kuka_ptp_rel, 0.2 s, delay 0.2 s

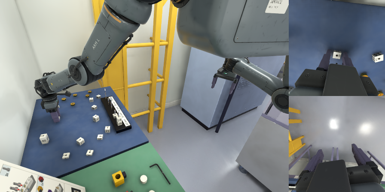R joints -20 8 5 125 32 -108 27, 300 -341 160, 0 0 -100, -87 -50 0, 94. L joints 28 25 38 35 -1 -71 53, 437 637 14, 0 0 -100, 99 12 0, 40. Torso joints 631. Base. Camera -308 348 538, 83 -26 -50, -28 -96 3

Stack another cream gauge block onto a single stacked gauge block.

L: GRIP(0.0)
